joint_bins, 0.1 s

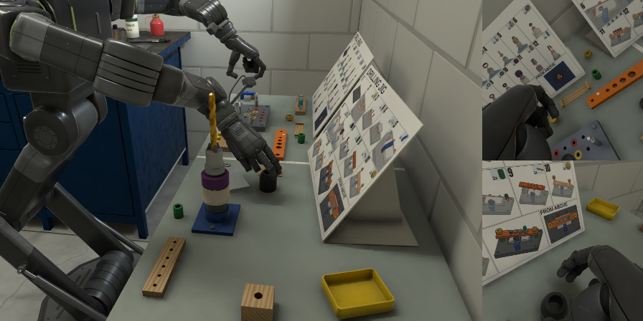R joints 83 26 -112 100 32 -82 157, 533 -105 867, 39 27 -88, 57 -82 0, 56, tips 15 13 124, 24 83 125, 6 84 125, -10 40 66, -21 39 59. L joints 76 71 -81 126 51 -68 62, 432 274 971, 0 -1 -100, -100 0 0, 33, tips 15 -14 108, 16 -80 109, 6 -44 74, -10 -41 66, -22 -40 60. Torso joints 328. Base. Camera 595 -978 1334, -13 88 -46, 99 14 -1

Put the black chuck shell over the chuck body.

123 127 129 124 124 130 128 154 128 128 128 128 128 128 128 128 128 128 128 128 128 128 128 128 128 128 128 128 128 128 87 128 128 128 128 128 128 128 128 128 128 128 128 128 128 128 128 128 128 128
